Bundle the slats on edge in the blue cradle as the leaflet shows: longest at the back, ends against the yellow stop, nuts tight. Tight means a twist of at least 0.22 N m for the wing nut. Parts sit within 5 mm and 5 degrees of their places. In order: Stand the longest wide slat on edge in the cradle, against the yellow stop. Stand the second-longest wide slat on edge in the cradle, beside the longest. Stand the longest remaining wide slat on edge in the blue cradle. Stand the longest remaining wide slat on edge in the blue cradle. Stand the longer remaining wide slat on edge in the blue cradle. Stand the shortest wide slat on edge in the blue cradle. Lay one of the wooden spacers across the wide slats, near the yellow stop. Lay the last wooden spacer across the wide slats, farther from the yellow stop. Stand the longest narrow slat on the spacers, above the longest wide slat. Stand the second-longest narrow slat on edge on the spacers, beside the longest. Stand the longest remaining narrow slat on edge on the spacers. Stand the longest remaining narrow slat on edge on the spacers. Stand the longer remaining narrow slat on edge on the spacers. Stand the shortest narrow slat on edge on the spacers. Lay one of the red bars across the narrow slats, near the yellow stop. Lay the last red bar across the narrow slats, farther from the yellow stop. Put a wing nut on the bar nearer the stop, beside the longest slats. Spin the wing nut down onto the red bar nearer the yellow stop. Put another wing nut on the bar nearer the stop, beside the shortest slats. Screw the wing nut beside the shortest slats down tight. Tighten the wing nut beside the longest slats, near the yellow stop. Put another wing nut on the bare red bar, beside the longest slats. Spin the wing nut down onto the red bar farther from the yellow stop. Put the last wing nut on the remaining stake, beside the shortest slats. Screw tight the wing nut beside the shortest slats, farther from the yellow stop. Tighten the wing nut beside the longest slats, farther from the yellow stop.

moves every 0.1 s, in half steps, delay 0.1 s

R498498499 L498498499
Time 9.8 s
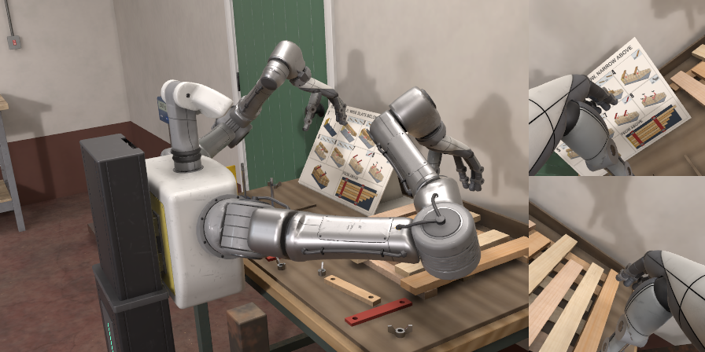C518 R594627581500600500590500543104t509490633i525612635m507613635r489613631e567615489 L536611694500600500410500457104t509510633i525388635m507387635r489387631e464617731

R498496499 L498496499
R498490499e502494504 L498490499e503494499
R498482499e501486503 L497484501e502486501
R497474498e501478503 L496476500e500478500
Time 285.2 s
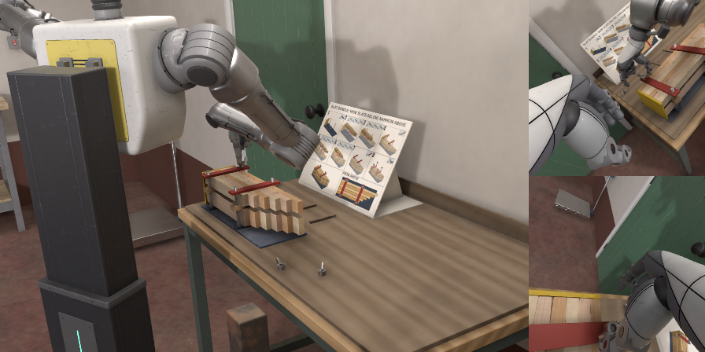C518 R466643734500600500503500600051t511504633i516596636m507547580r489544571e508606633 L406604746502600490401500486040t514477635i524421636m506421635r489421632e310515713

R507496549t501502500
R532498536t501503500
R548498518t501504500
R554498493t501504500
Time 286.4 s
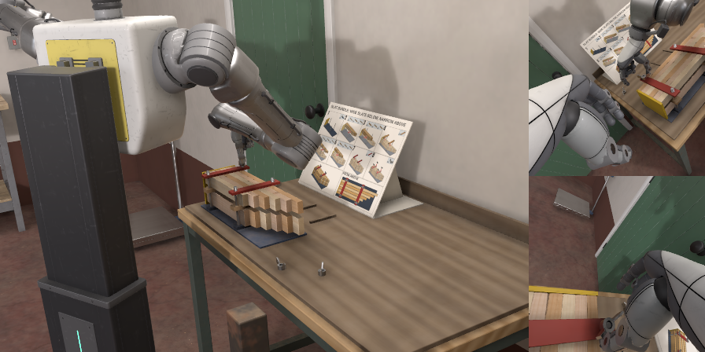C518 R468643733499600500503500600049t511506634i516596636m507547580r489544571e509607632 L406604746502600490401500486040t514477635i524421636m506421635r489421632e310515713

R489498548
R516498546
R537498532t501504500
R551496508t501505500
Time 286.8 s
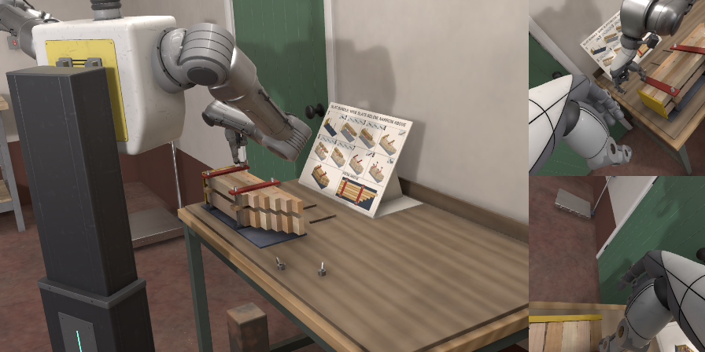C518 R467643742500600499503501600052t511503634i516596636m507547580r489544571e507603638 L406604746502599490401500486040t514477635i524421636m506421635r489421632e310515713

R554498484t501505500
R540498462
R519500446
R492500445
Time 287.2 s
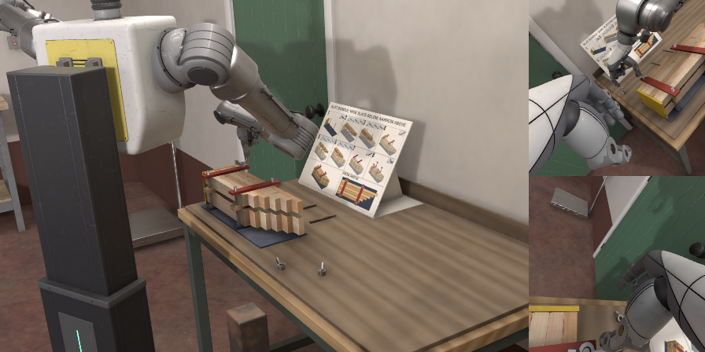C518 R476643739499600500503500600044t512511634i516596636m507547580r489544571e513605632 L406604746502599490401500486040t514477635i524421636m506421635r489421632e310515713

R468500457t500496500
R452500479t499495500
R445500501t499495500e474500524
R455498526
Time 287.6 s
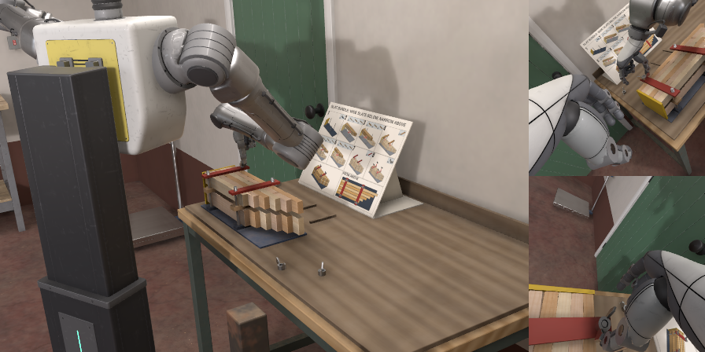C518 R470644732500600500503500600048t512507634i516596636m507547580r489544571e511607631 L406604746502600490401500486040t514477635i524421636m506421635r489421632e310515713

R475498544
R501498548
R526498542
R545496523t501505501
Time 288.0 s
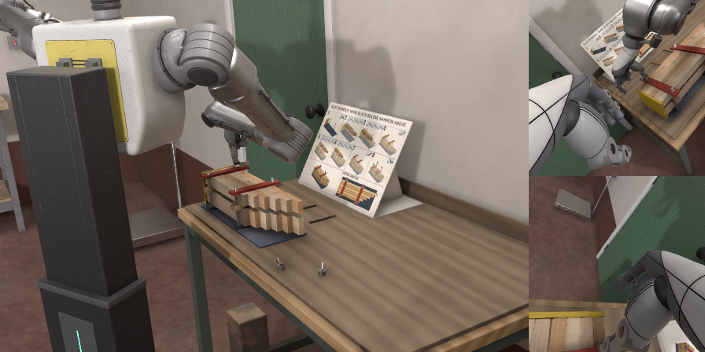C518 R466644741500600499503501600052t511503633i516596636m507547580r489544571e507603638 L406604746502600490401500486040t514477635i524421636m506421635r489421632e310515713

R554498500
R547498473t501505501
R534498453
R509500444t500499500
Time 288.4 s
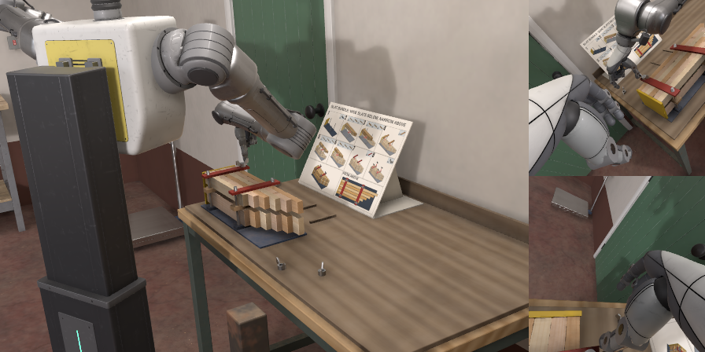C518 R475644740500600500503501600045t512510634i516596636m507547580r489544571e512604633 L406604746502599490401500486040t514477635i524421636m506421635r489421632e310515713

R482500449
R460500466t499495499
R449500487t499494499
R449500513t499494499e470494529
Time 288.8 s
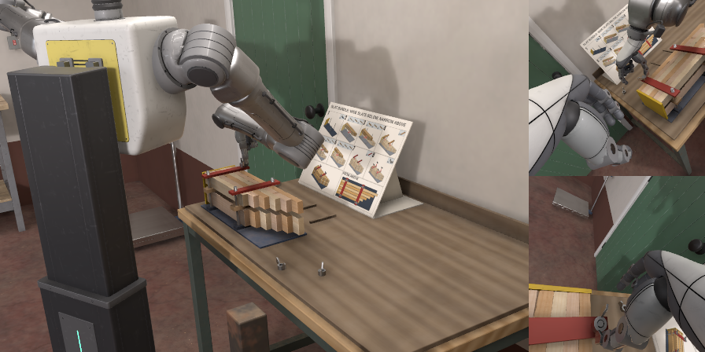C518 R471644732500600500503500600046t512509634i516596636m507547580r489544571e511608630 L406604746502600490401500486040t514477635i524421636m506421635r489421632e310515713

R460498534
R487496544
R510494541t501503500
R514484523502504501500t501504500
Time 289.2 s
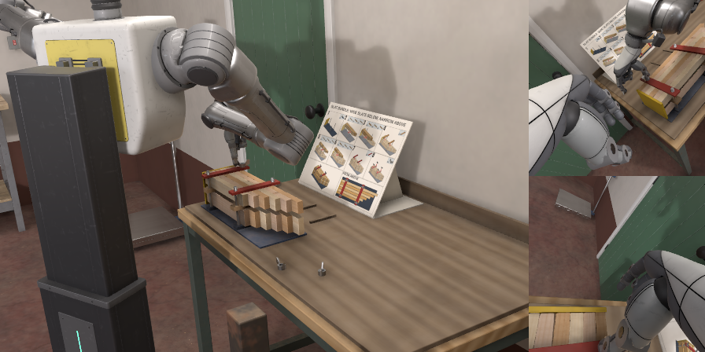C518 R466644739500600499503501600053t511502633i516596636m507547580r489544571e507604637 L406604746502599490401500486040t514477635i524421636m506421635r489421632e310515713

R507472500503510499500t501505500
R513474461501516498500t501505500
R523486429500520500500
R526500424500520500500t500500501
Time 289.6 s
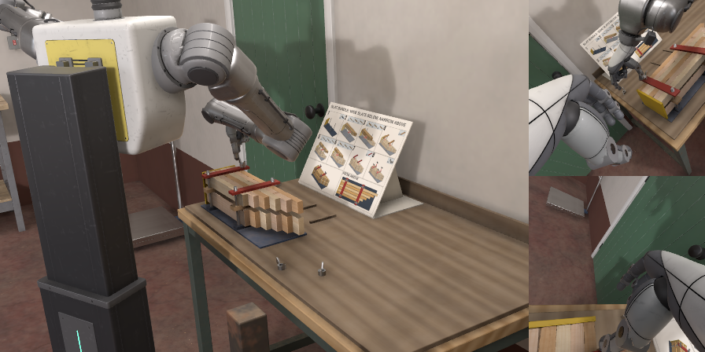C518 R468640737500600500511500599048t512507633i516596636m507547580r489544571e509607633 L406604746502599490401500486040t514477635i524421636m506421635r489421632e310515713

R521506435500518500500
R513506461
R505502484498504499500
hold
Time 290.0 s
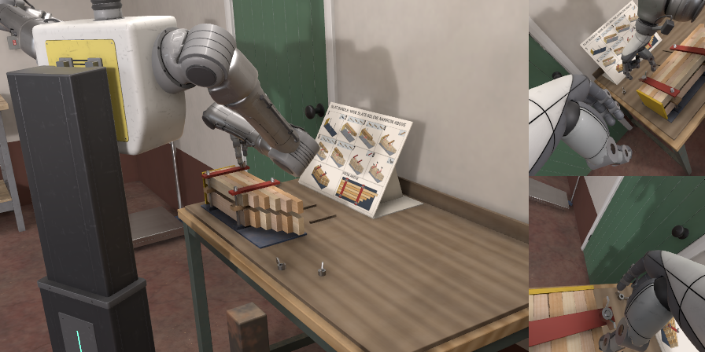C518 R472641726499600501521499598049t511506634i516596636m507547580r489544571e510611626 L406604746502600490401500486040t514477635i524421636m506421635r489421632e310515713

hold
hold
R500498496
R501498494
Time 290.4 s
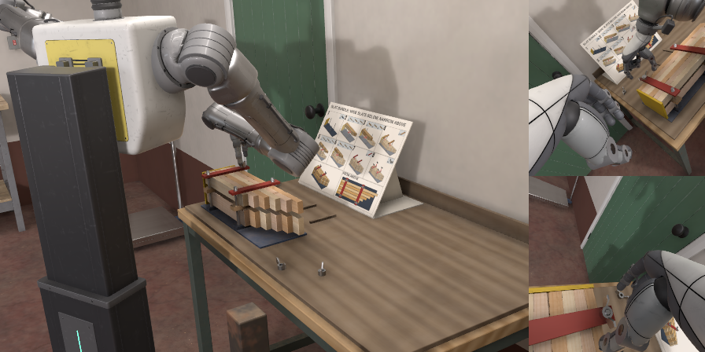C518 R472641726500600500521500598048t511506634i516596636m507547580r489544571e510611626 L406604746502599490401500486040t514477635i524421636m506421635r489421632e310515713

R501498494
R501498494
hold
hold
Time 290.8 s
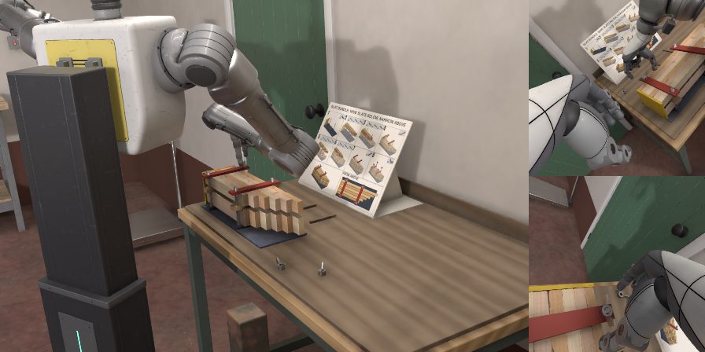C518 R472641726500600500521500598048t511506634i516596636m507547580r489544571e510611626 L406604746502599490401500486040t514477635i524421636m506421635r489421632e310515713

hold
Rt500499500i500501500m500500501
Rt499496500i502505501m499501512r500498505
Rt498490500i505511500m498510533r499500526
Rt498486499i506510500m499540549r498529554
Rt498488499i506510499m500556542r498559554
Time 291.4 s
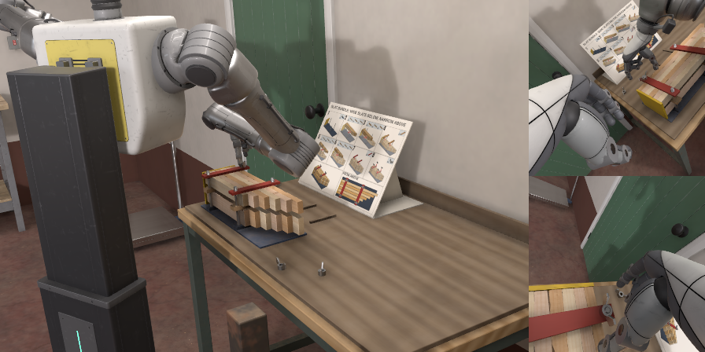C518 R472641726500600500521500598068t510497634i521605636m505557614r488544599e510611626 L406604746502599490401500486040t514477635i524421636m506421635r489421632e310515713

Rt499493499i504507499m501549521r500560533
Rm502528503r501540508
Rm501515500r501520499
Rr501511499
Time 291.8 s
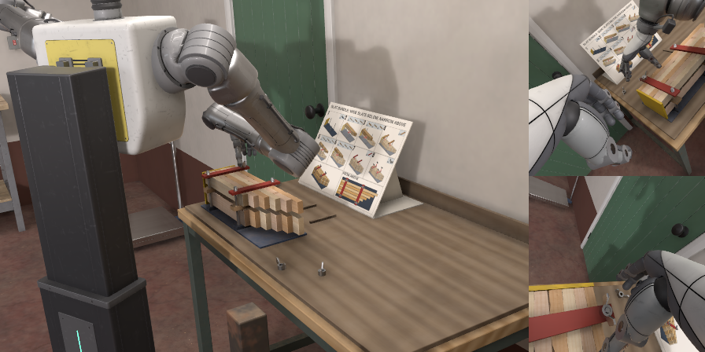C518 R472641726500600500521500598104t509490633i525613635m507608635r488607632e510611626 L406604746502599490401500486040t514477635i524421636m506421635r489421632e310515713

R508494505500496500500
R523486519500488500500e524472515
R548480540500476500500
R572478561500464500500
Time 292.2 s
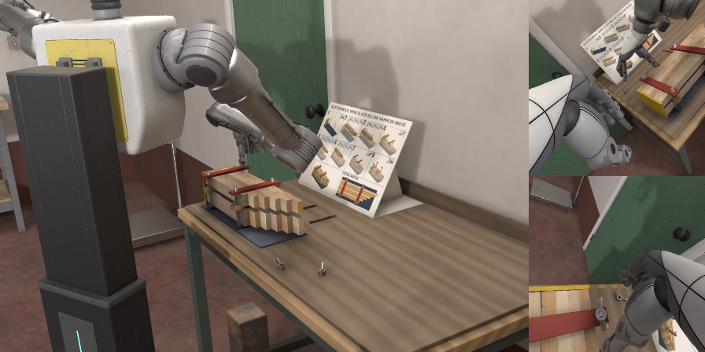C518 R476639730500600500512500599104t509490633i525612635m507613636r489613632e515606628 L406604746502600490401500486040t514477635i524421636m506421635r489421632e310515713

R580504568501460503500
R572554561501464503500
R558596548502470501500
R543616534504478500500
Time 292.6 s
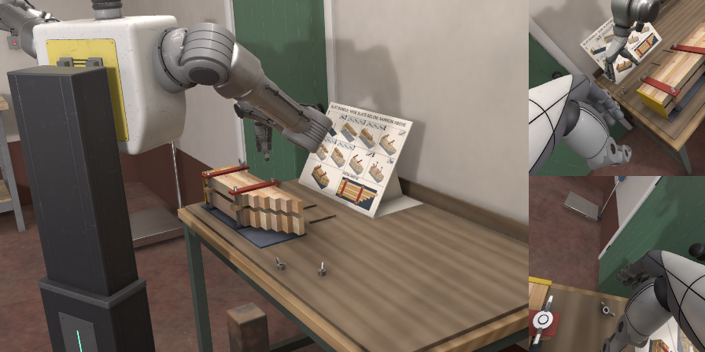C518 R491648743500600498486502599104t509490633i525612635m507613636r489613632e519598634 L406604746501600490401500486040t514477635i524421636m506421635r489421632e310515713

R530608523504484500500
R522582514503490499500
R513546506
R504520500503498499500
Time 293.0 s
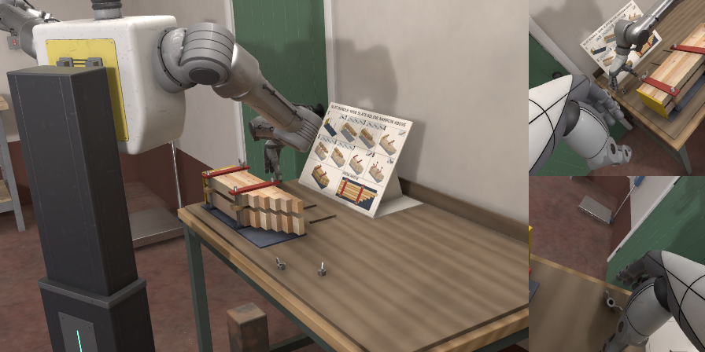C518 R496666748500600499478501598104t509490633i525612635m507613636r489613632e513599638 L406604746502600490401500486040t514477635i524421636m506421635r489421632e310515713

hold
R500498496
hold
R499506497
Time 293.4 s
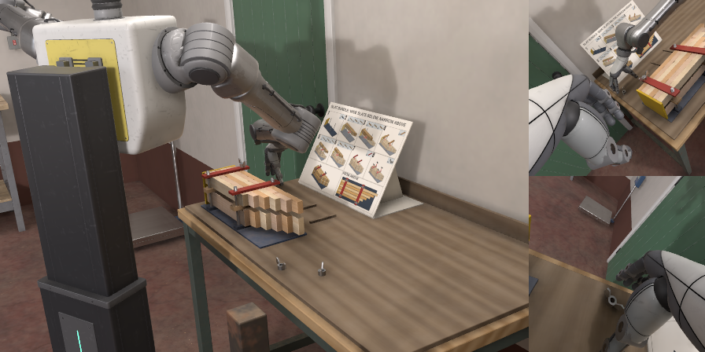C518 R496667748500600500478500597104t509490633i525612635m507613636r489613632e513599637 L406604746502600490401500486040t514477635i524421636m506421635r489421632e310515713

R497520501
R496528502
R496528502
R498522499
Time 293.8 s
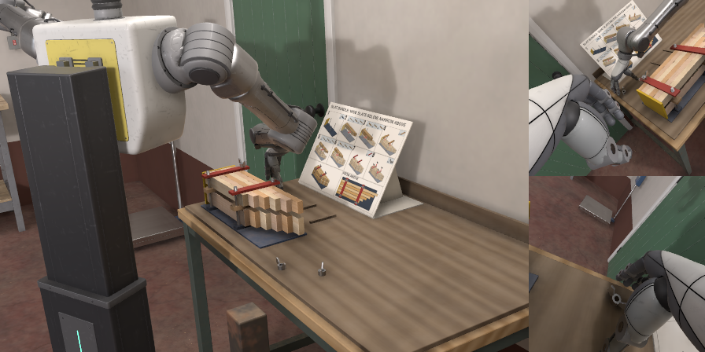C518 R495672749500600500478500597104t509490633i525612635m507613636r489613632e509600639 L406604746502600490401500486040t514477635i524421636m506421635r489421632e310515713

R499518497
R502512489
R509504478
R516498467
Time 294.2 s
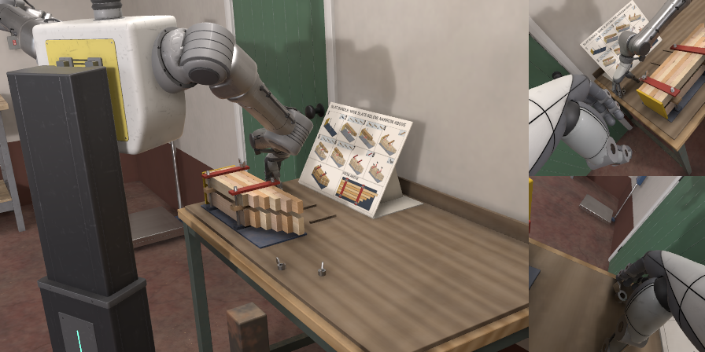C518 R496675747500600500478500598104t509490633i525612635m507613636r489613632e509602638 L406604746502599490401500486040t514477635i524421636m506421635r489421632e310515713

R518498464
R519498462
R519498462e530506471
R517498466e526504474
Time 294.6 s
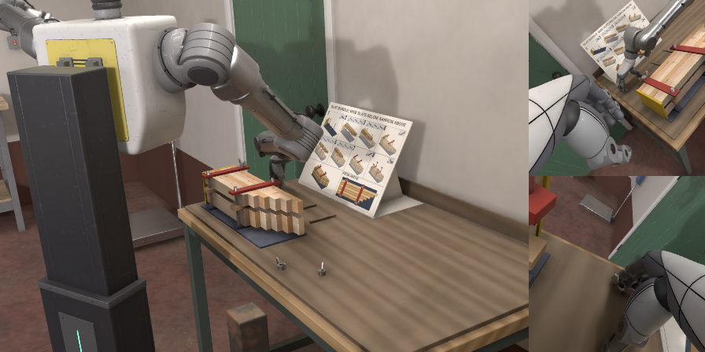C518 R500675740500600500478500598104t509490633i525613635m507613636r489613632e515604630 L406604746502599490401500486040t514477635i524421636m506421635r489421632e310515713

R516500467e519504477
R510494476e514500485
R502488489e506496499
R500474500500500500500e507490504
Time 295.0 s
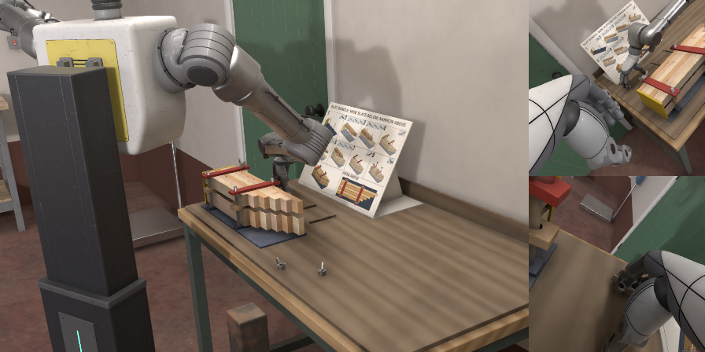C518 R502674736500600500478500598104t509490633i525613635m507613636r489613632e519605626 L406604746502600490401500486040t514477635i524421636m506421635r489421632e310515713

R499458502e513486506
R501458498e515486502
R500476496e505490503
Re499494506
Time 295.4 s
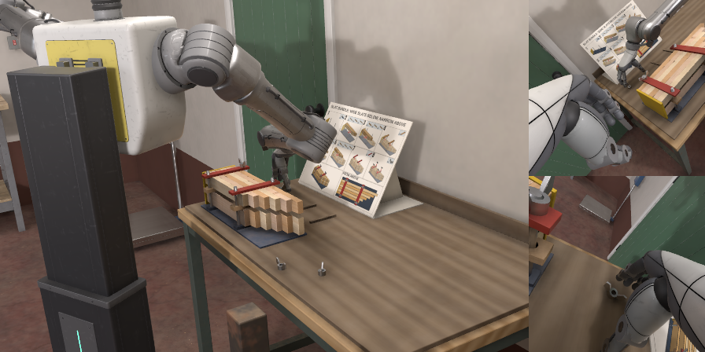C518 R502668736500600500478500598104t509490633i525613635m507613636r489613632e522603626 L406604746502599490401500486040t514477635i524421636m506421635r489421632e310515713

R499498497
hold
hold
hold
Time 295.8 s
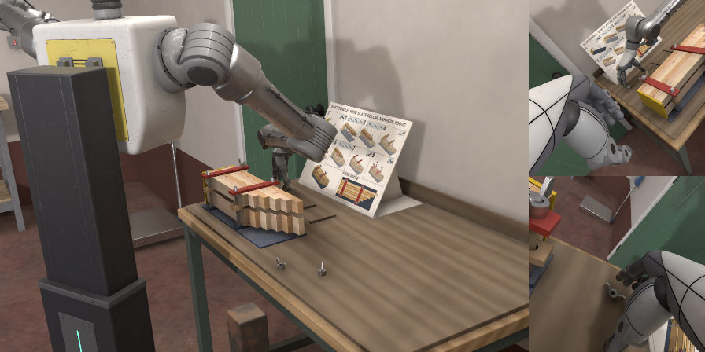C518 R502668736500600500478500598104t509490633i525613635m507613636r489613632e522603626 L406604746502599490401500486040t514477635i524421636m506421635r489421632e310515713

R500498500
hold
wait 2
Rm500499500
Ri498500500m499482498r499493501
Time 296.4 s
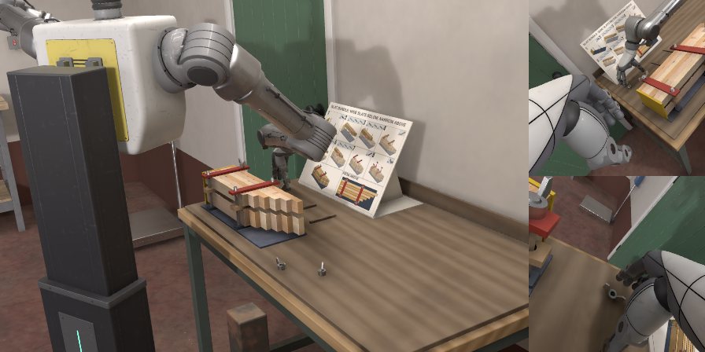C518 R502668737500600500478500598104t509490633i525613635m507613636r489613632e521602626 L406604746502599490401500486040t514477635i524421636m506421635r489421632e310515713

Ri495500500m498452484r498463495
Ri493500500m499440459r499434467
Ri494500500m501457452r501442446
Rm502481466r501470446
